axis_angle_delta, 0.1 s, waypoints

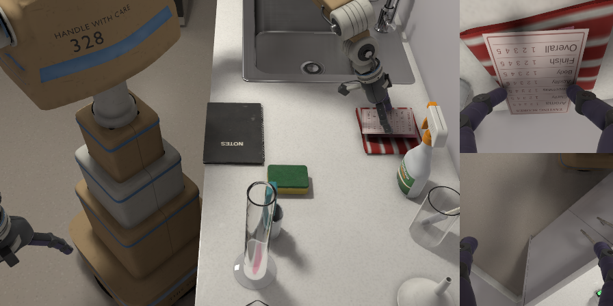R 454 -426 1107, 0 0 -100, 0 100 0, 126, tips 0 -74 146, 0 74 147. L 607 442 971, 41 29 -87, -58 81 0, 66, tips 0 42 146, 0 -41 147. Camera 913 -405 1805, -46 44 -77, 69 72 0

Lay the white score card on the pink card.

right position: 0.0 0.0 0.0; rotation: 0.96 -0.27 0.04 0.1
left position: 0.8 1.5 -1.8; rotation: 0.08 -0.07 0.99 8.9; gripper: 5.0; thumb: 0.0 -0.4 0.0; index: 0.0 0.4 0.0
